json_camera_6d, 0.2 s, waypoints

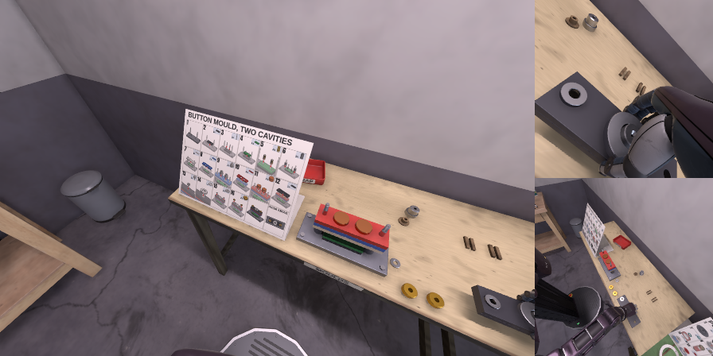R 545 291 405, 0 70 72, 41 -65 63, 48, tips 13 9 105, 19 69 106, 4 70 106, -10 70 102, -22 66 92. Base. Camera 561, 0 -69 -72
{"arm": {"position": [0.545, 0.291, 0.405], "rotation": [-0.912, -0.294, 0.288, 0.411, -0.654, 0.635], "gripper": 0.048, "thumb": [0.013, 0.009, 0.105], "index": [0.019, 0.069, 0.106], "middle": [0.004, 0.070, 0.106], "ring": [-0.010, 0.070, 0.102], "little": [-0.022, 0.066, 0.092]}, "base": [0.000, 0.000, 0.000]}

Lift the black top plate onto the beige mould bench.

{"arm": {"position": [0.551, 0.317, 0.427], "rotation": [-0.907, -0.298, 0.297, 0.421, -0.654, 0.629], "gripper": 0.033, "thumb": [0.017, 0.053, 0.089], "index": [0.017, 0.042, 0.099], "middle": [0.004, 0.056, 0.103], "ring": [-0.010, 0.065, 0.101], "little": [-0.022, 0.064, 0.092]}, "base": [0.000, 0.000, 0.000]}
